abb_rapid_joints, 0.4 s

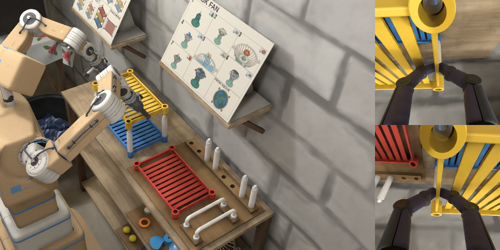R joints 126 5 -111 85 -69 5 79, 537 -105 204, 50 0 -87, -1 100 0, 0, tips 0 -8 145, 0 8 146. L joints 128 21 -113 95 -69 2 74, 535 196 205, 50 1 -87, -1 100 0, 0, tips 0 7 145, 0 -8 146. Torso joints 408. Base. Camera -207 -1392 1528, 44 59 -68, 82 -57 4
T_ROB_R: MoveAbsJ [126.1,5.4,-111.4,84.7,-69.0,4.9,79.1], vmax, fine, tool0;
T_ROB_R: g_MoveTo 0.0;
T_ROB_R: Set_thumb [0.0,-7.6,145.3];
T_ROB_R: Set_index [0.0,7.9,145.7];
T_ROB_L: MoveAbsJ [127.5,21.1,-112.6,95.3,-69.2,2.0,74.2], vmax, fine, tool0;
T_ROB_L: g_MoveTo 0.0;
T_ROB_L: Set_thumb [0.0,7.3,145.3];
T_ROB_L: Set_index [0.0,-8.1,146.0];
Set_torso [407.8];
Set_base [0.0,0.0,0.0];

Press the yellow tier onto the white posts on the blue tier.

T_ROB_R: MoveAbsJ [125.7,5.1,-111.6,84.5,-69.1,4.8,79.0], vmax, fine, tool0;
T_ROB_R: Set_thumb [0.0,23.0,125.0];
T_ROB_R: Set_index [0.0,-32.8,114.2];
T_ROB_L: MoveAbsJ [126.8,21.1,-112.7,95.4,-68.9,1.2,74.4], vmax, fine, tool0;
T_ROB_L: Set_thumb [0.0,-21.3,125.4];
T_ROB_L: Set_index [0.0,33.3,113.8];
